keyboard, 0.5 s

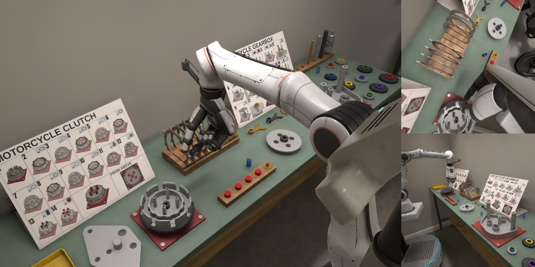R -37 701 798, -56 74 -38, 65 67 36, 0, tips 21 51 177, 22 83 178, 9 62 105, -14 57 94, -30 56 84. Base. Camera 1727, -1 63 78, 100 1 0

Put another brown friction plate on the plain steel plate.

> a15 r13 w43 i13 q5 l15
